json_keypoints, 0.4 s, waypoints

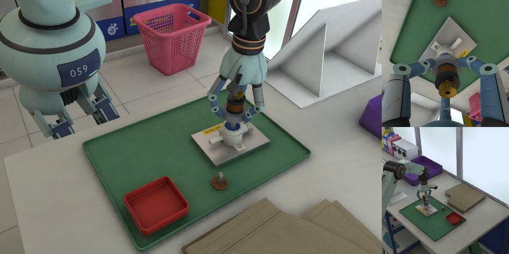R 573 53 107, -1 0 -100, -99 17 1, 50, tips 0 -30 146, 30 17 146, -29 17 146. Camera 822 -419 531, -46 58 -68, 77 64 3
{"arm": {"points": [574.4, 52.8, 226.6, 607.8, 46.6, 106.3, 538.8, 58.6, 106.9], "thumb": [0.0, -30.5, 146.0], "index": [30.3, 17.4, 146.2], "middle": [-29.0, 17.0, 145.9]}}

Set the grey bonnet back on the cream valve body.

{"arm": {"points": [576.4, 52.7, 220.5, 602.5, 47.7, 100.2, 548.0, 57.3, 100.7], "thumb": [0.0, -5.3, 135.0], "index": [-2.3, -1.3, 129.6], "middle": [2.8, -0.3, 129.9]}}
